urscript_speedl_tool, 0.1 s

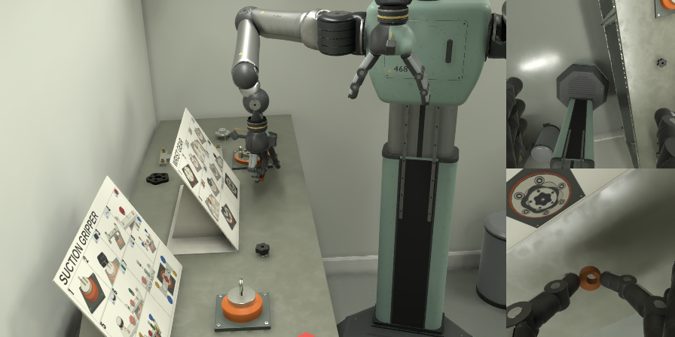R -15 749 1620, 1 100 0, 44 0 90, 19, tips 0 -20 145, 23 88 141, 0 16 146, -23 84 143. L 267 374 1188, 0 100 0, -95 0 30, 126, tips 0 76 145, 23 -74 147, 0 -74 147, -23 -74 147. Base. Camera 826, -2 41 91, 100 5 0

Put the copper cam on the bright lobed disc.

speedl(in_tool([0.143, 0.224, -0.017, 0.06, -0.04, 0.30]), a=5) # right
rq_move(248) # right
set_thumb([0.000, 0.000, 0.000]) # right
set_index([0.000, 0.000, 0.000]) # right
set_middle([0.000, 0.000, 0.000]) # right
set_ring([0.000, 0.000, 0.000]) # right
speedl(in_tool([0.000, 0.000, 0.000, 0.00, 0.00, 0.00]), a=5) # left
rq_move(0) # left
set_thumb([0.000, 0.000, 0.000]) # left
set_index([0.000, 0.000, 0.000]) # left
set_middle([0.000, 0.000, 0.000]) # left
set_ring([0.000, 0.000, 0.000]) # left
set_base([0.000, 0.000, 0.00])
